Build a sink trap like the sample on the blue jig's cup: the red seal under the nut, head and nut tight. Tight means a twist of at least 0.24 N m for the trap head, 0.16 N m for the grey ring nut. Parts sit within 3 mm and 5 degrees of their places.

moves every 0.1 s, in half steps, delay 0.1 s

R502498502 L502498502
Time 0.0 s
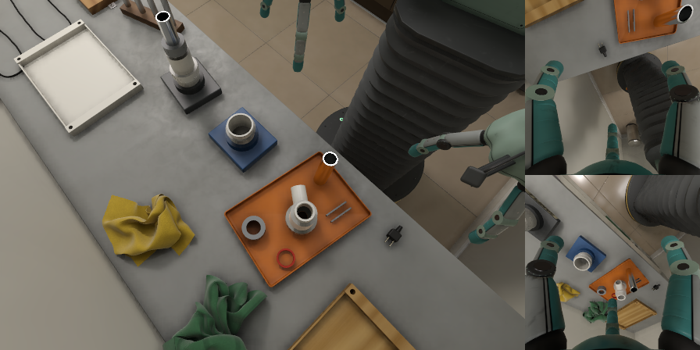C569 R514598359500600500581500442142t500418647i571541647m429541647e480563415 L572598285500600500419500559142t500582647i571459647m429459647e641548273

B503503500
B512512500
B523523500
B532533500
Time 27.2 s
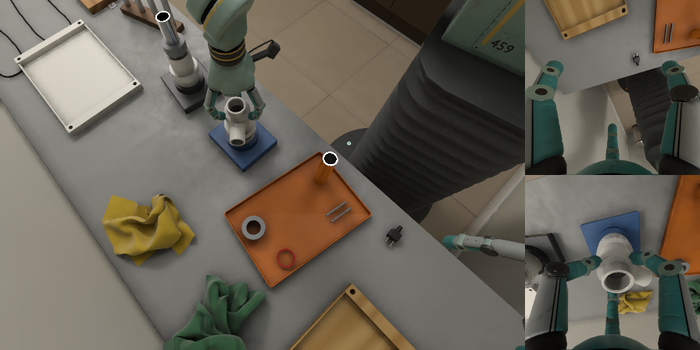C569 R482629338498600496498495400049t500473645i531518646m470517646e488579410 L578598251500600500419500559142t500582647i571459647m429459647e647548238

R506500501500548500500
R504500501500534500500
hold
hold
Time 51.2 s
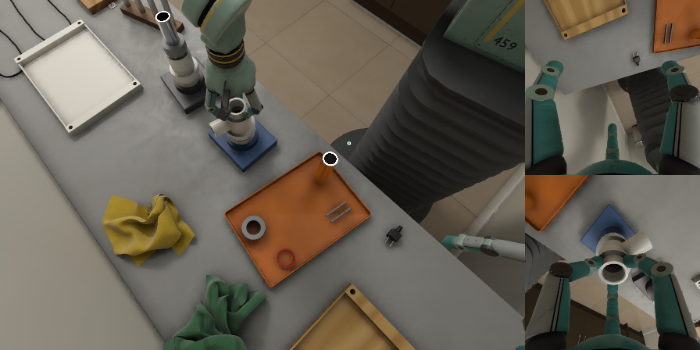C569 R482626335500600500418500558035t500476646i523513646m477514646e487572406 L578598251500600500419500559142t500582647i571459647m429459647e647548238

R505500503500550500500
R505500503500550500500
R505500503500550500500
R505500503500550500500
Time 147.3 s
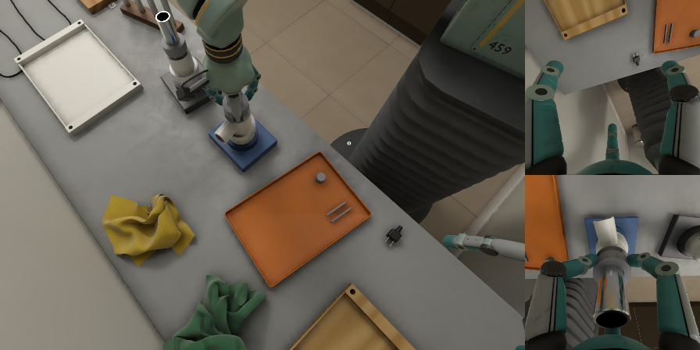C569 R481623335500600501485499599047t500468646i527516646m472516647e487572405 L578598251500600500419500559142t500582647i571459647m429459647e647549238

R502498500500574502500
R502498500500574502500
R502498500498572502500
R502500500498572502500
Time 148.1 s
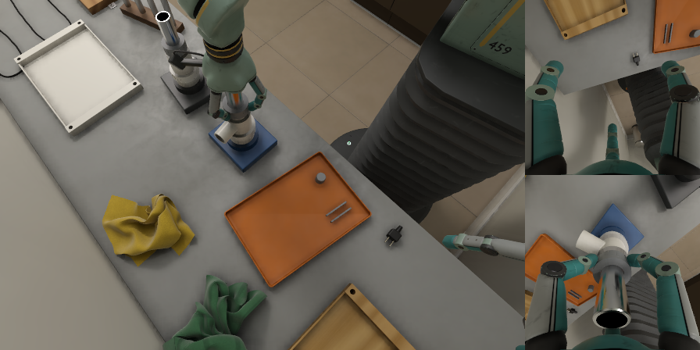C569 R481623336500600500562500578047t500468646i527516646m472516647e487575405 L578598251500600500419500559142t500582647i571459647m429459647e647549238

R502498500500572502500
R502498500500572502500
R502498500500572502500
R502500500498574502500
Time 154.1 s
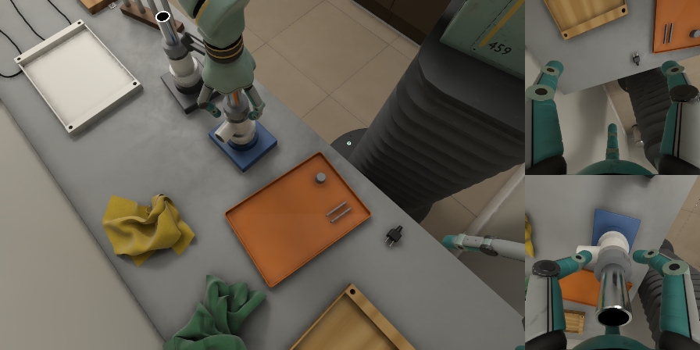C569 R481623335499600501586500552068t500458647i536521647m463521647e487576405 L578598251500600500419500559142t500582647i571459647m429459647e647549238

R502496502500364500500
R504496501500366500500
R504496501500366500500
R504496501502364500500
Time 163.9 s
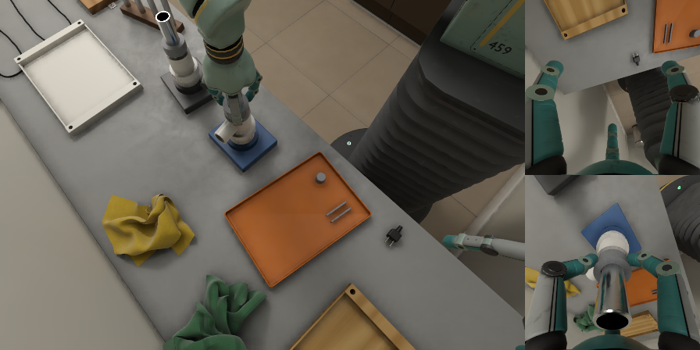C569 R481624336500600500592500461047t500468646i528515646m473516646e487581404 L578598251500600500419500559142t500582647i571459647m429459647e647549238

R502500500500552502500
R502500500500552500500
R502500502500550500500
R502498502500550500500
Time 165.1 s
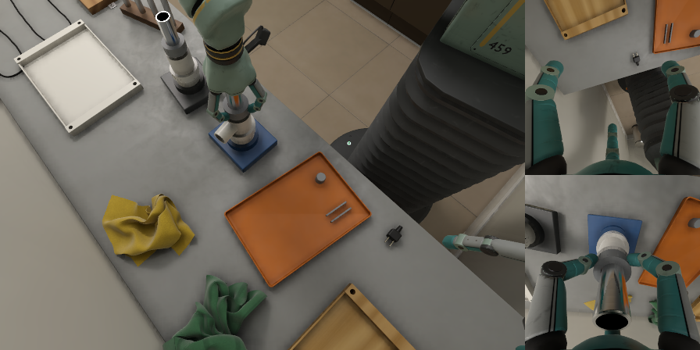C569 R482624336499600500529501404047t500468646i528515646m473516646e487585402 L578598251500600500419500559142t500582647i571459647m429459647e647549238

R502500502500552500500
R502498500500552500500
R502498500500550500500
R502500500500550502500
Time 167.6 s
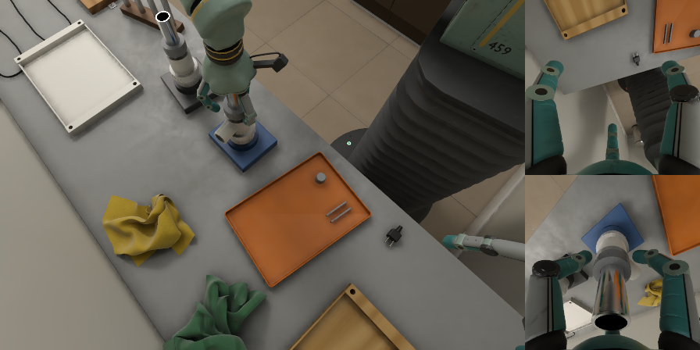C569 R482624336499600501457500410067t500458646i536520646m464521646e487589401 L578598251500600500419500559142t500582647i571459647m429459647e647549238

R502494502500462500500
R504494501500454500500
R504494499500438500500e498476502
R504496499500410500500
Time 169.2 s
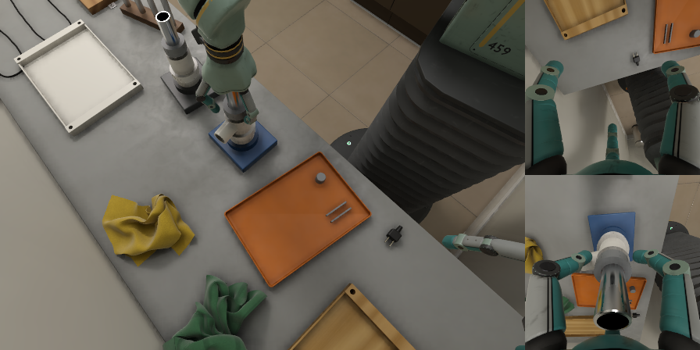C569 R481624336499600500597501525067t500458646i536520646m464521646e487577405 L578598251500600500419500559142t500582647i571459647m429459647e647549238

R502498500502364500500
R502498502500364500500
R504496501500378500500
R504496501500404500500
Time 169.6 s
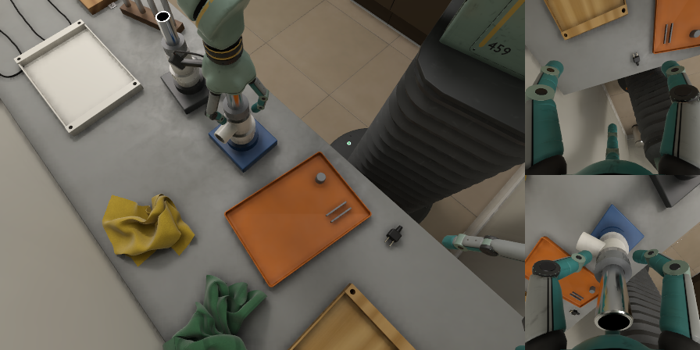C569 R481624335499600501553500585067t500458646i536520646m464521646e487575405 L578598251500600500419500559142t500582647i571459647m429459647e647549238

R504496501500436500500
R502498502500466500500
hold
hold
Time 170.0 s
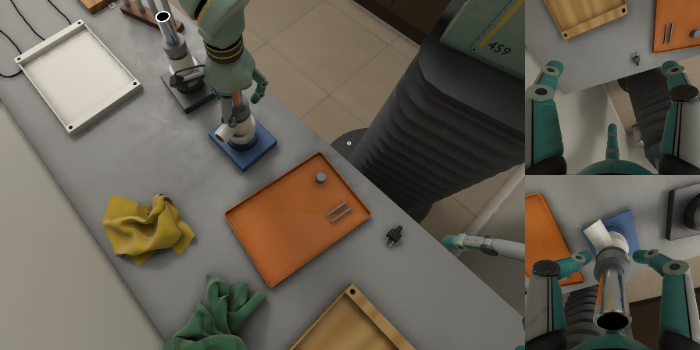C569 R481624335499600500511500599067t500458646i536520646m464521646e487574405 L578598251500600500419500559142t500582647i571459647m429459647e647549238

hold
hold
Rt500505500i496498500m504498500
R504496499
Rt500505500i496498500m504498500
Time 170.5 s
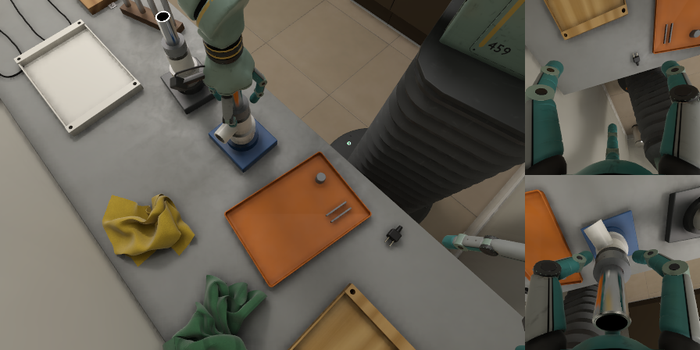C569 R481624335499600500509500600063t500461647i535519646m466520646e487574405 L578598251500600500419500559142t500582647i571459647m429459647e647549238

Rt500505500i496498500m504498500
Rt500505500i496498500m504498500
Rt500505500i496498500m504498500
Rt500505500i496498500m501499500
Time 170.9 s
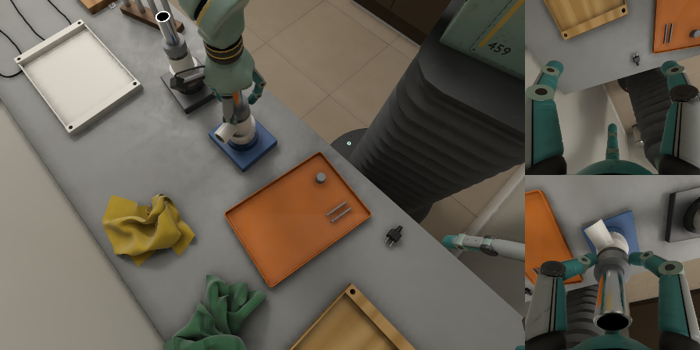C569 R481624335499600500509500600053t500466647i531517646m470518646e487574405 L578598251500600500419500559142t500582647i571459647m429459647e647549238

Rt500499500i496498500m499500500
Rt500504499i496498499m505497499
Rt500511496i488493496m514492495
Rt500518494i481489492m522487491
Rt500519493i479488491m523487490
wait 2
R502496502500506500500t500517494
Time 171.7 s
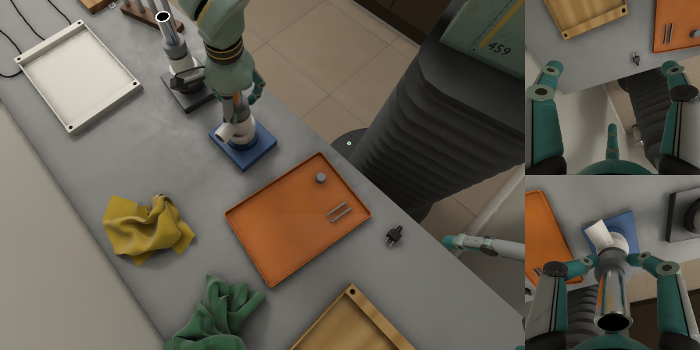C569 R481624335499600500509500600047t500470646i528515646m472517646e487574405 L578598251500600500419500559142t500582647i571459647m429459647e647549238

R502498502500514500500
R502498502500522500500
R502500502500528500500
R502500502500530500500
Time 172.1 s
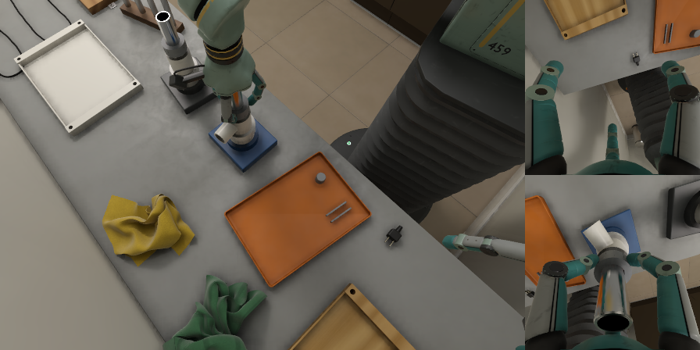C569 R481624335499600500517500599047t500470646i528515646m472517646e487574405 L578598251500600500419500559142t500582647i571459647m429459647e647549238

R502502502500532500500
R502502502500532500500
R502500502500530500500
R502500502500530500500
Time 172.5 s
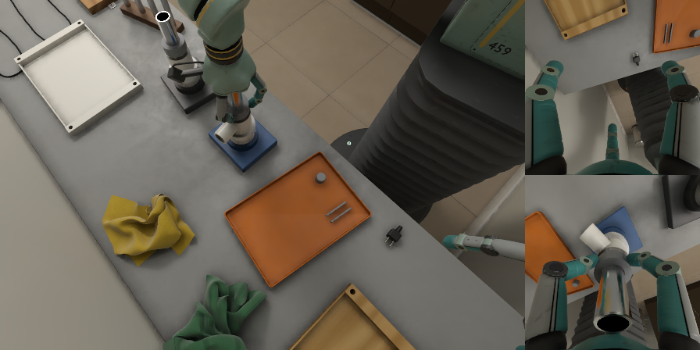C569 R481624335499600500534500594047t500470646i528515646m472517646e487575405 L578598251500600500419500559142t500582647i571459647m429459647e647549238

R502500502500530500500
R502500502500532500500
R502498502500532500500i479490491m521486491
R502500502500532500500
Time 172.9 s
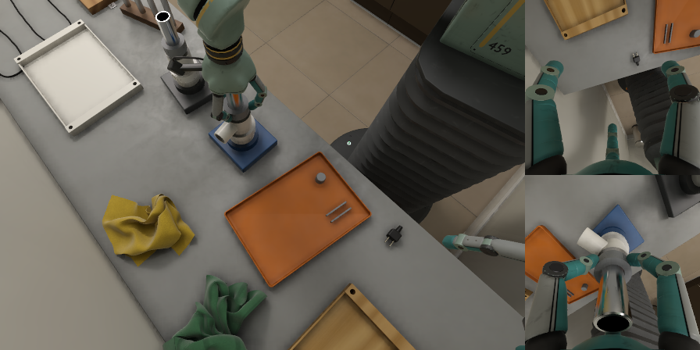C569 R481624335499600500548500588047t500470646i528515646m472517646e487575405 L578598251500600500419500559142t500582647i571459647m429459647e647549238

R504500501500530500500
R504498501500530502500
R504498501500530502500
R504500501500530500500
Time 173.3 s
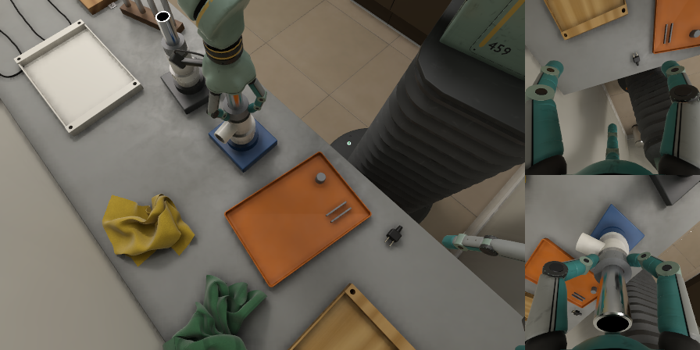C569 R481624335499600500564500577047t500469646i527516646m471516646e487576405 L578598251500600500419500559142t500582647i571459647m429459647e647549238

R504500501500532500500
R504498501500532500500
R504498499500532500500
R504500499500530500500
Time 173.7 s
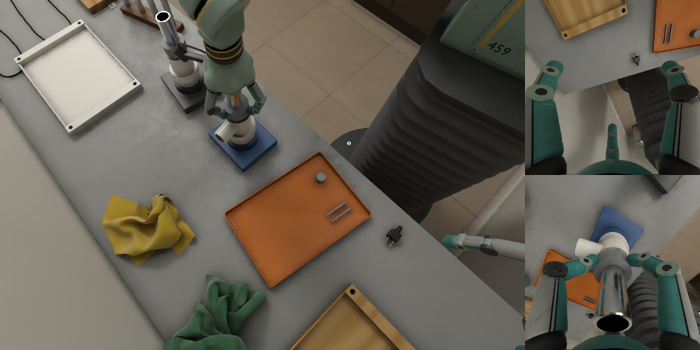C569 R481624336499600500577500564047t500469646i527515646m472516646e487576405 L578598251500600500419500559142t500582647i571459647m429459647e647549238

R504500499500530500500
R504498499500530500500
R504498499500530500500
R504498499500530500500
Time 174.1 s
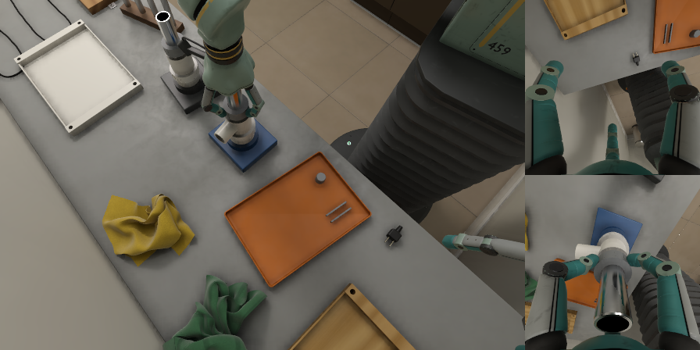C569 R481624336499600500587500550047t500469646i527516646m472516646e487577405 L578598251500600500419500559142t500582647i571459647m429459647e647549238

R504500499500530500500
R504500499500530500500
R504498499500532500500
R504498499500532500500
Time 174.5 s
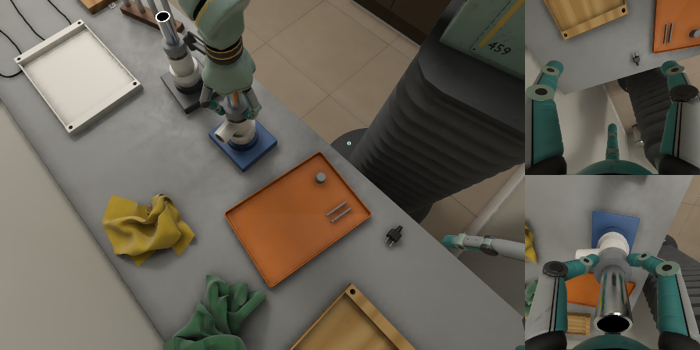C569 R481624336499600501593500536047t500469646i527515646m472516646e487578405 L578598251500600500419500559142t500582647i571459647m429459647e647549238

R504498499500530500500
R504498499500530502500
R504500499500530502500
R504496501500500500500
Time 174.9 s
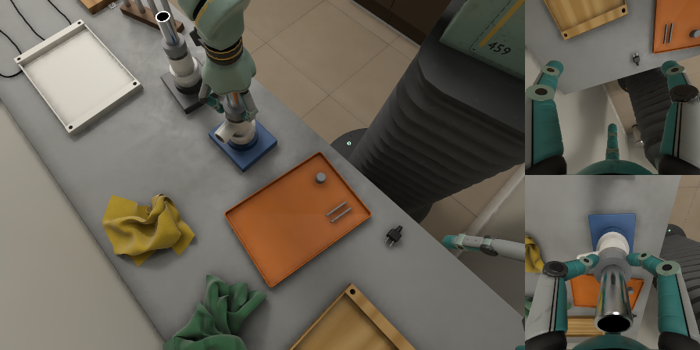C569 R481624336499600501598500518047t500469646i528515646m472517646e487578404 L578598251500600500419500559142t500582647i571459647m429459647e647549238

hold
hold
hold
hold
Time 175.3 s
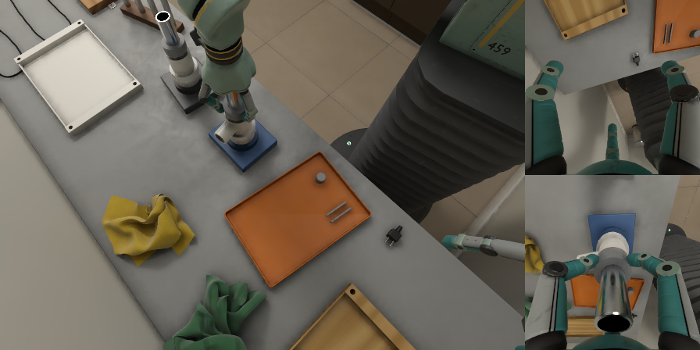C569 R481624336500600501598500519047t500469646i527516646m472516646e487578404 L578598251500600500419500559142t500582647i571459647m429459647e647549238

hold
R504498499500502500500
R504498499500506500500
R504498499500508500500
R504498499500508500500
R504498499500508500500
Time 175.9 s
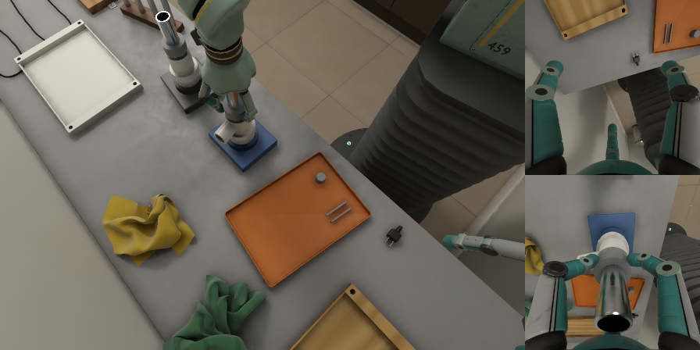C569 R481624336500600501599500517047t500469646i528515646m472516646e487578404 L578598251500600500419500559142t500582647i571459647m429459647e647549238

R502498502500510500500
R502496502500510500500
R502496502500510502500
R502496500500508502500
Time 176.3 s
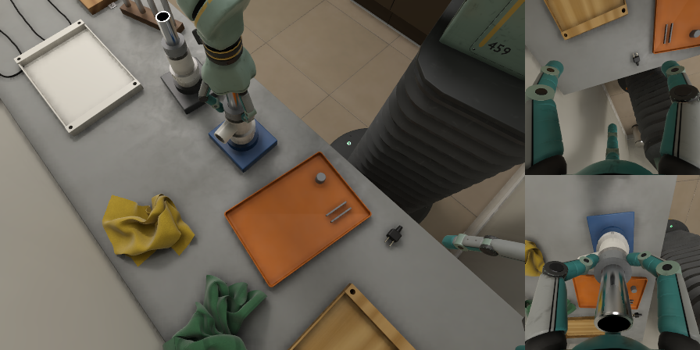C569 R481624336500600501599500513047t500469646i528515646m473517646e487578404 L578598251500600500419500559142t500582647i571459647m429459647e647549238

R504496499500506500500
R504498499500506500500
Ri477491491m519486491
hold
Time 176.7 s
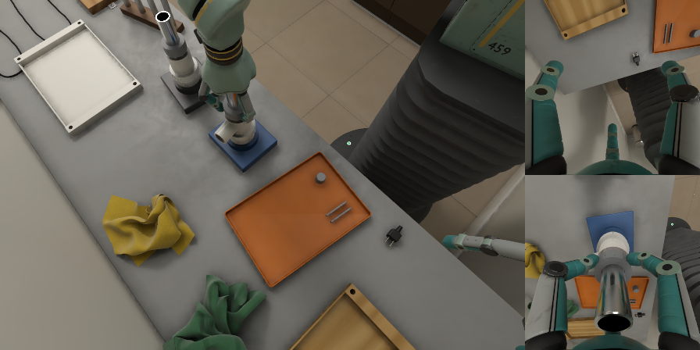C569 R481624336500600501600500509047t500469646i529514646m473517646e487578404 L578598251500600500419500559142t500582647i571459647m429459647e647549238

R502498502500504500500
R502496502500504500500
hold
R502496502500504500500
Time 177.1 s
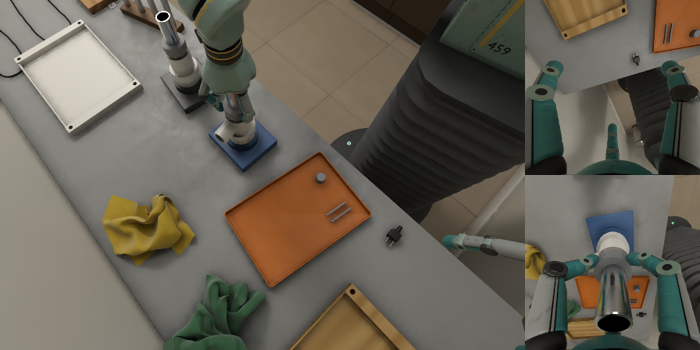C569 R481624336500600501600500508047t500469646i529515646m473517646e487578404 L578598251500600500419500559142t500582647i571459647m429459647e647549238

R502498502500506500500t500517493i476492490m519485491
hold
hold
R504496499500506500500
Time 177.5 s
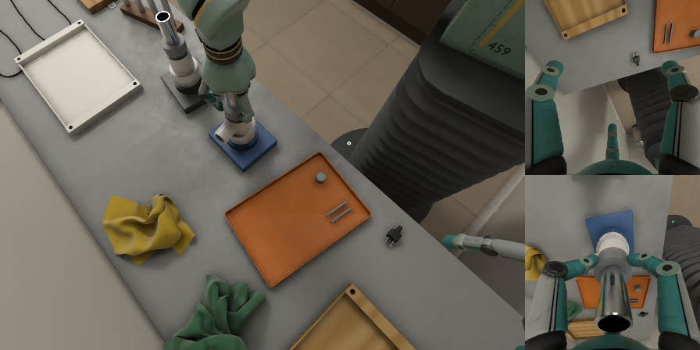C569 R481624336500600501600500506047t500470646i528516646m472517646e487579404 L578598251500600500419500559142t500582647i571459647m429459647e647549238

R504496499500508502500
R504496499500510502500
R504496499500510500500
R504496501500498500500
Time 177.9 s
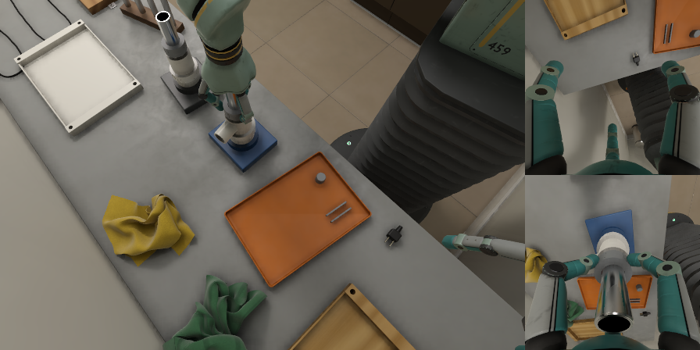C569 R481624336499600501600501502047t500470646i528515646m472517646e487579404 L578598251500600500419500559142t500582647i571459647m429459647e647549238

hold
hold
hold
hold
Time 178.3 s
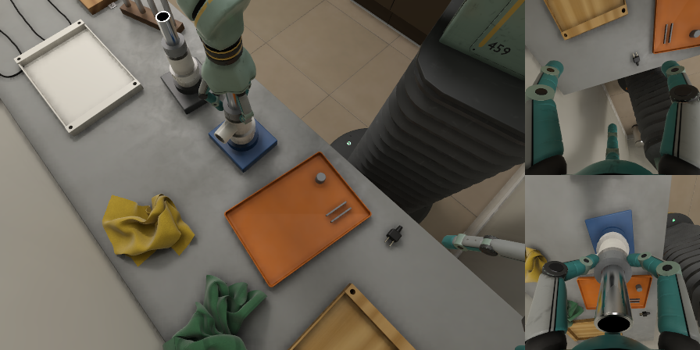C569 R481624336500600501600500503047t500470646i527516646m472516646e487579404 L578598251500600500419500559142t500582647i571459647m429459647e647549238

R502496500500504500500
hold
R502496500500506500500
R502498500500506500500
R502498500500508500500
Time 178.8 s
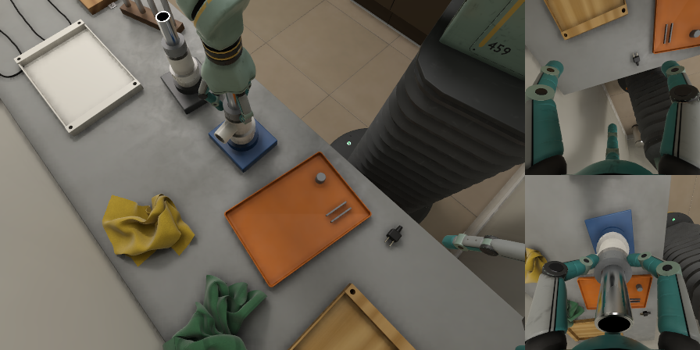C569 R481624336500600501600500502047t500470646i528516646m472517646e487579404 L578598251500600500419500559142t500582647i571459647m429459647e647549238

R504498499500508502500
hold
hold
hold
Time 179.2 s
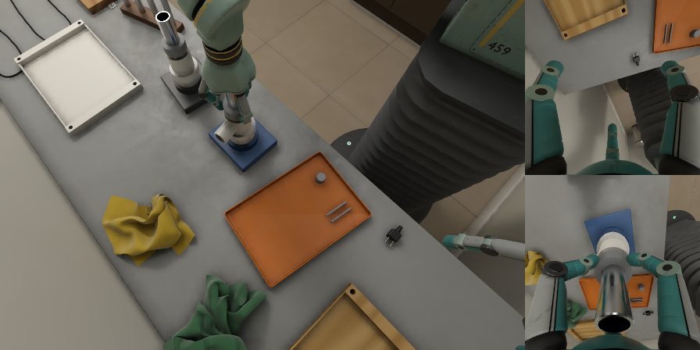C569 R481624336500600501600500499047t500470646i528515646m472517646e487579404 L578598251500600500419500559142t500582647i571459647m429459647e647549238

R502496502500502500500
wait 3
Rt500508497i488496496m510491496
Rt500499500i499500500m501500500
Rt500499500i501501500m499501500
Rt500498500i502501500m498501500
Rt500497500i503502500m497501500
R504498499t500491500i506504500m493503500
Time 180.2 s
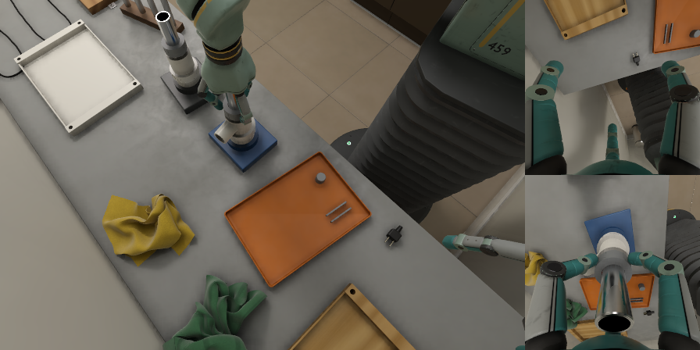C569 R481624336500600501600500498053t500467646i531516646m470519646e487579404 L578598251500600500419500559142t500582647i571459647m429459647e647549238

Rt500483500i513509500m486507500
Rt500477500i519512500m480510500
Rt500474500i523514500m477512500
Rt500474500i524514500m476513500
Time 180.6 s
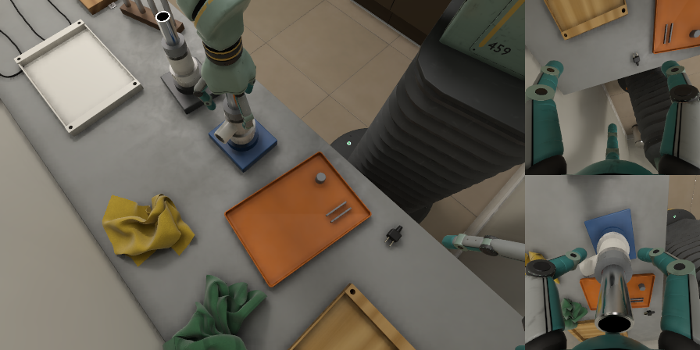C569 R481624336500600501600500498091t500446647i546526647m454527647e487579404 L578598251500600500419500559142t500582647i571459647m429459647e647549238

Rt500479501i521512500m479512500
hold
Rt500492500
hold
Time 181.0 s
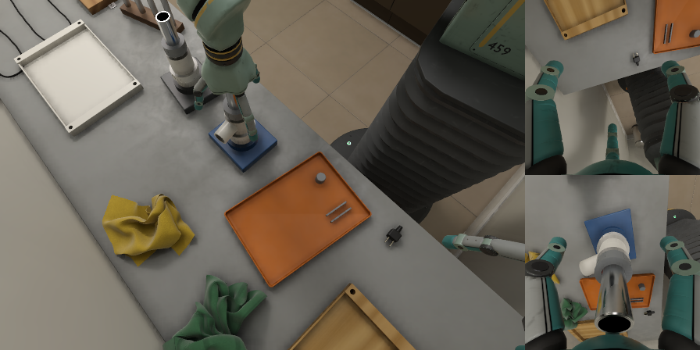C569 R481624336500600501600500498142t500422647i570540647m430540647e487579404 L578598251500600500419500559142t500582647i571459647m429459647e647549238

Rt500498499
hold
R502492502
R502482502
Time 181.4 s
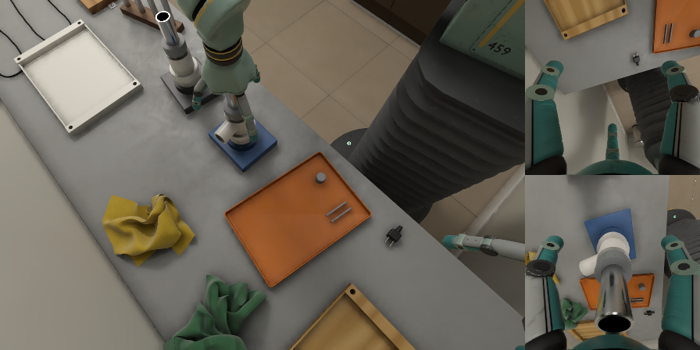C569 R481624336500600501600500498142t500418647i571541647m429541647e487579404 L578598251500600500419500559142t500582647i571459647m429459647e647549238

R503466504
R505448503
R506432501
R506418499
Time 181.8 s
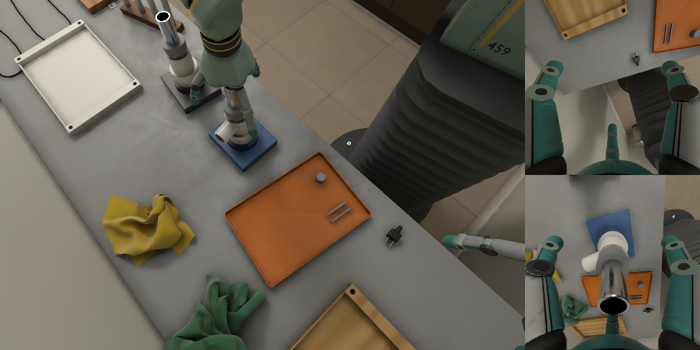C569 R481619336500600501600500498142t500418646i571541647m429541647e487577404 L578598251500600500419500559142t500582647i571459647m429459647e647549238

R504410497
R502404498
R502404500e503440483
R504404501e508432488
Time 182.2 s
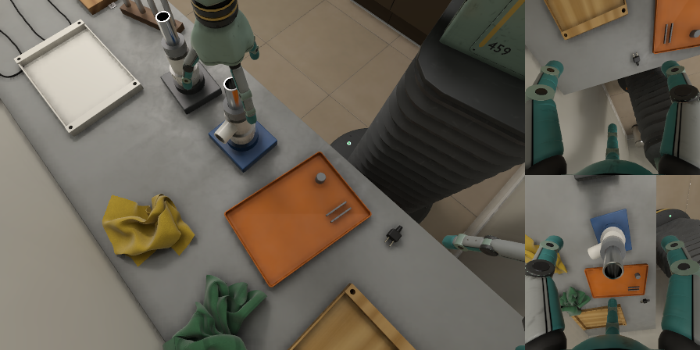C569 R481605336500600501600500498142t500418646i571541647m429541647e486570402 L578598251500600500419500559142t500582647i571459647m429459647e647549238

R512410512498504500500
R523420528498508500500e513444516
R535436547498512500500
R546454561500516500500e517470550
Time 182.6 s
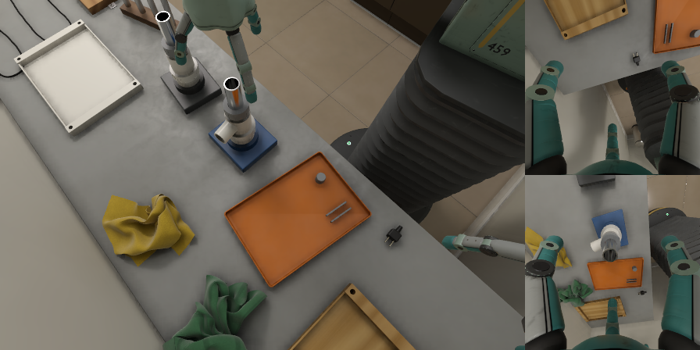C569 R482592337500600500600500496142t500418646i571541647m429541647e488561402 L578598251500600500419500559142t500582647i571459647m429459647e647549238

R551472568500520498500
R551482566500520500500
R543486555500516500500
R532490543502512500500
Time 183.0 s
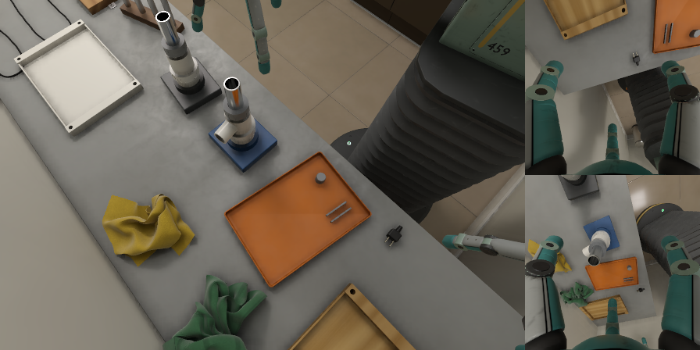C569 R490586348500600499599500485142t500418646i571541647m429541647e491558411 L578598251500600500419500559142t500582647i571459647m429459647e647549238

R521492529e506496521
hold
R507496507500502500500
hold
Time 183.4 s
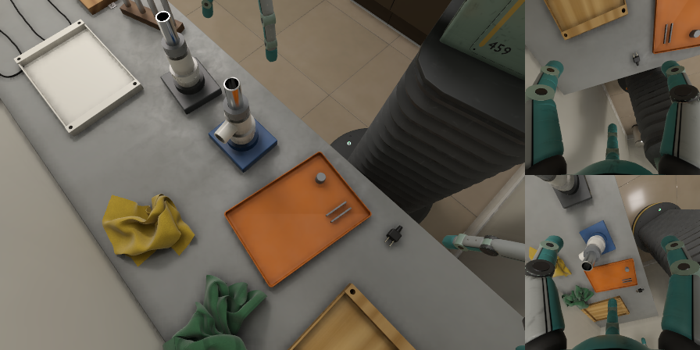C569 R493585353500600500598500481142t500418646i571541647m429541647e492558416 L578598251500600500419500559142t500582647i571459647m429459647e647549238

hold
hold
hold
hold
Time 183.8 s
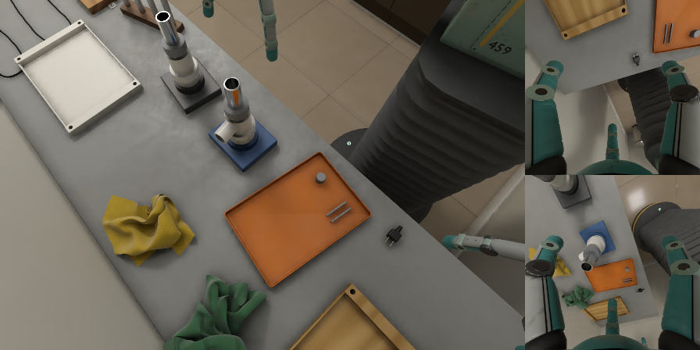C569 R493586353500600500598500481142t500418646i571541647m429541647e492558416 L578598251500600500419500559142t500582647i571459647m429459647e647549238

hold
hold
hold
hold
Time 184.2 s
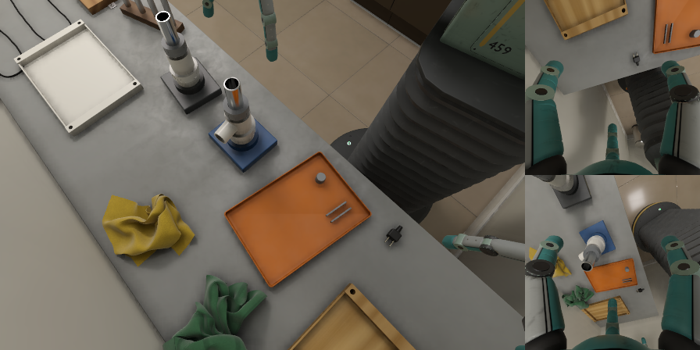C569 R493586353500600500598500481142t500418646i571541647m429541647e492558416 L578598251500600500419500559142t500582647i571459647m429459647e647549238

done
